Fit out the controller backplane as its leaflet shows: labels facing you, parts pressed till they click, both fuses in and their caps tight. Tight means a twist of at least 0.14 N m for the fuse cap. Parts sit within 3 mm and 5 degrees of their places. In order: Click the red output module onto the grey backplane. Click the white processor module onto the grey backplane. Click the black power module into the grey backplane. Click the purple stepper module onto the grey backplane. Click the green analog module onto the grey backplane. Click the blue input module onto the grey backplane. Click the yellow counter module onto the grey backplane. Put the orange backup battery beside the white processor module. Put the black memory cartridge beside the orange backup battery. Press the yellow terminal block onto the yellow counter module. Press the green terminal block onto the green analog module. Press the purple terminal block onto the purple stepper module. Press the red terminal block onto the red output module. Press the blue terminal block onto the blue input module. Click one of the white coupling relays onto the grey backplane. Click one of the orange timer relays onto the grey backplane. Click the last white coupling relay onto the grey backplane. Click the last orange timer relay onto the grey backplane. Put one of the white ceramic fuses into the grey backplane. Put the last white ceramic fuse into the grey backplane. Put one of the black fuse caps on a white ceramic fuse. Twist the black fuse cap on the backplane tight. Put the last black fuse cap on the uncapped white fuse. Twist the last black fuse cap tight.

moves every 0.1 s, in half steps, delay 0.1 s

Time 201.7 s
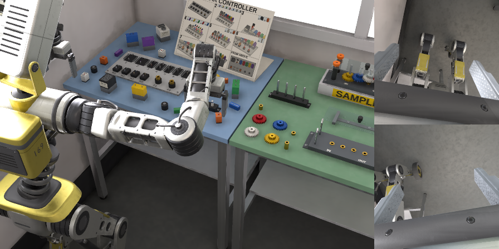C542 R505748541500600500593500464110e488711473 L375747602500600500593500464110e315657581

hold
R500496500 L500496500
R500484500e500484500 L500484500e500484500
R500468500e500466500 L500468500e500466500
R500454500e500456500 L500454500e500456500
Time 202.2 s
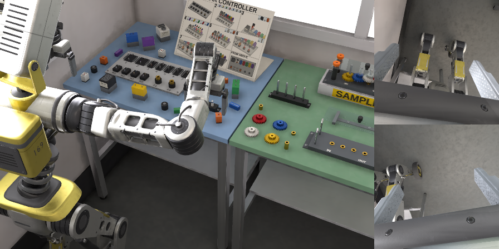C542 R505745542500600500593500464110e489710474 L375745602500600500593500464110e315656581

R500446500e502458503 L500446500e496456498
R500452500e501460502 L500450500e496458498
R500460500e500460500 L500458500e500460500
R500460500e500460500 L500460500e501460502
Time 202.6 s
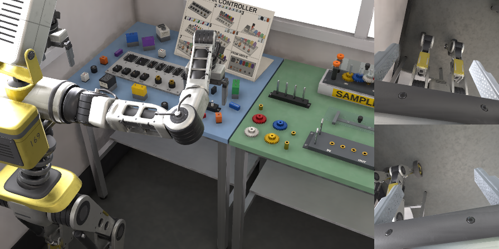C542 R505735541500600500593500464110e489701474 L375734602500600500593500464110e315647581

R500456500e500458500 L500458500e501458502
R500456500e500456500 L500458500e500456500
R500458500e500456500 L500460500e500458500
R500464500e499458498 L500464500e503460501
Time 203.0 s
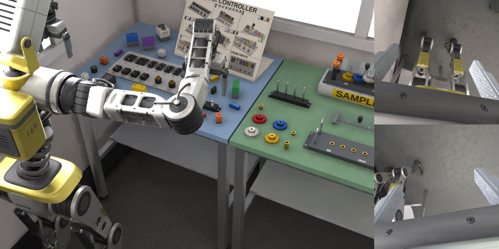C542 R505726541500600500593500464110e489692474 L375725602500600500593500464110e315638581

R500474500e498458497 L500474500e507462503
hold
hold
hold
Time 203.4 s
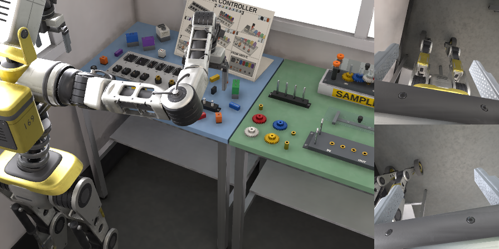C542 R505722541500600500593500464110e488684473 L375721602500600500593500464110e316630582

hold
hold
B500500499
B502500495
B506500486
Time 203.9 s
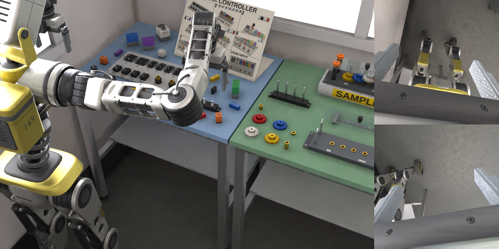C542 R505722541500600500593500464110e488685473 L375721602500600500593500464110e316631581

B510500476
B514500467
R502500499 B518499458
B521499450
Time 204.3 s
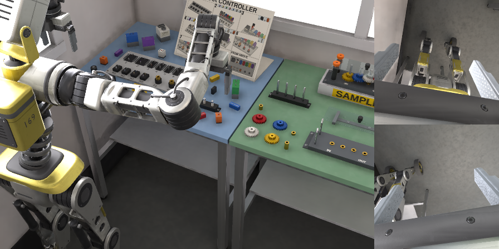C542 R507722536500600500591500458110e487685469 L382721605500600500591500458110e321631588

L503500500 B524499443
B526498436
R499500498 B529498430
B531498425
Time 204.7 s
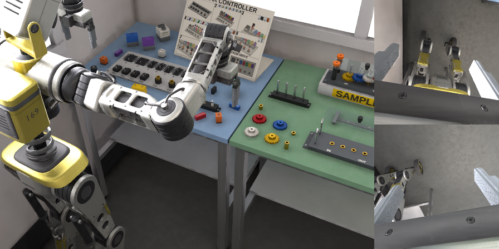C542 R513721522500600500582500443110e481684459 L401721610500600500582500443110e338631604

R501500499 B533498421
B533497419
L501500498 B534497417
B534497417
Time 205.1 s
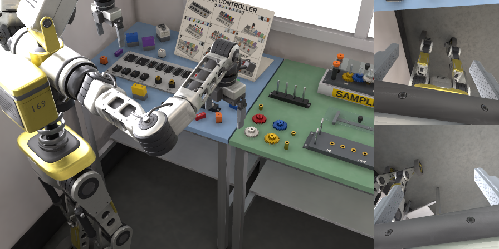C542 R516721500500600500567500426110e471684446 L428721612500600500567500426110e365631620

B534498418
B533498420
B532498422
B531498426
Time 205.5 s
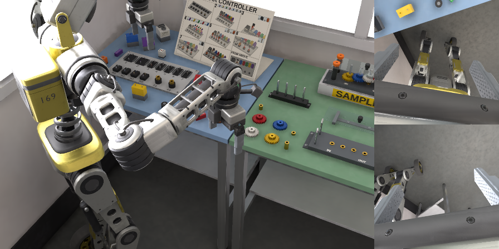C542 R515722477500600500547500412110e458684436 L456721608500600500547500412110e397631631

B529498431
B526498438
B523499444
B520499452
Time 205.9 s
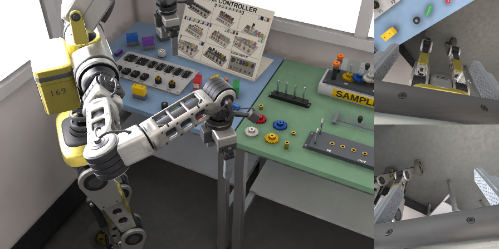C542 R509722459500600500528500404110e445684430 L478721598500600500528500404110e426631633

R500500502 B516499460
L500500502 B512499469
B509500478
B505500488
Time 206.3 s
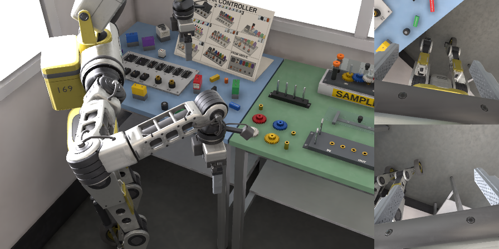C542 R504722448500600500516500401110e437684428 L491721591500600500516500401110e442631631

R502500502 L498500502 B504500500
B509500517
B520501536
R506500504 L504502504 B529502551
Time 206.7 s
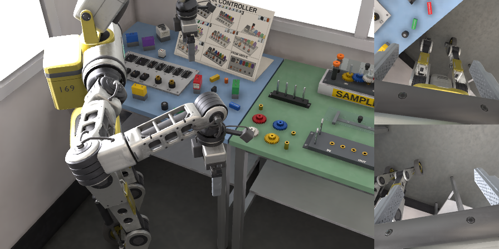C542 R506722448500600500516500401110e440685428 L492721591500600500516500401110e445631632

B534502558
B534502557
B528501548
B518500533
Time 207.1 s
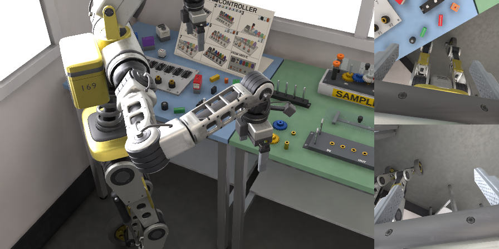C542 R536722468500600500531500405110e473685437 L499721607500600500531500405110e445631639

B507500514
R495498495 L497498495
hold
R498500500
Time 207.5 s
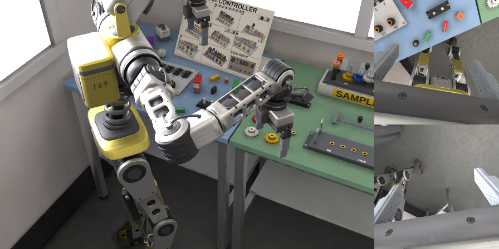C542 R545722476500600500537500407110e484685441 L501721612500600500537500407110e445631642

hold
hold
hold
E503500
E522503
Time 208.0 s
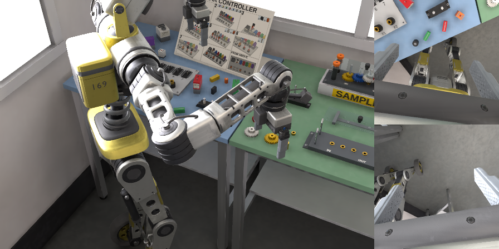C542 R544722475500600500537500407110e484685441 L500721612500600500537500407110e445631641

E552507
E585511
E604513
E604513
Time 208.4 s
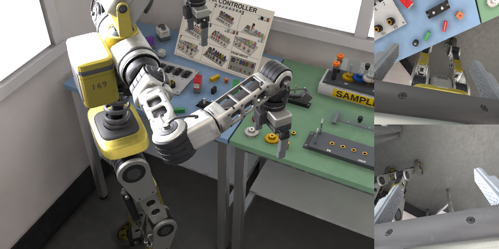C542 R545722476500600500537500407110e484685441 L500721612500600500537500407110e445631641

E583510
hold
hold
hold
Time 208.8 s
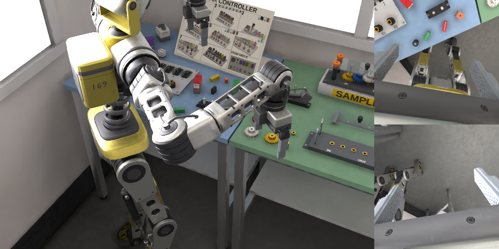C542 R544722476500600500537500407110e484685441 L500721612500600500537500407110e445631641

hold
hold
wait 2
L500520511500506500500e510512518
L500542523500512500463e521526541
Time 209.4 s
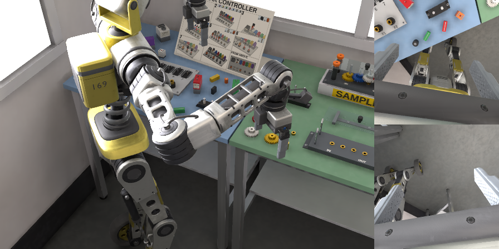C542 R545722476500600500537500407110e484685441 L500721612500600500537500407110e445631641

L498568538500518500500e534544565
L501586550500524500500e539562582
L500600557500528500500e540584592
L500606559500528500500e532600595
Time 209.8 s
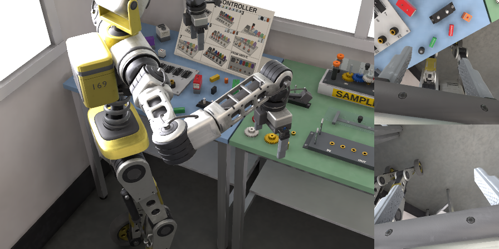C542 R545722476500600500537500407110e484685441 L500734619500600500525500403073e451640654

L500606559500528500500e521612592
L500606559501530499500e509622583
L500606559501530499500e497626574
L500606559501530499500e485624562
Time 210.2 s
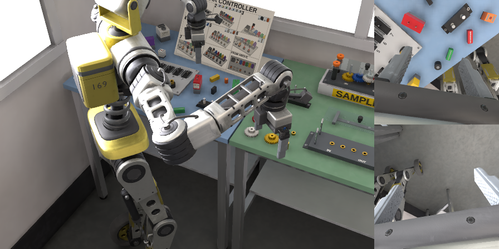C542 R545722476500600500537500407110e484685441 L500757631499600500503500400073e456663673

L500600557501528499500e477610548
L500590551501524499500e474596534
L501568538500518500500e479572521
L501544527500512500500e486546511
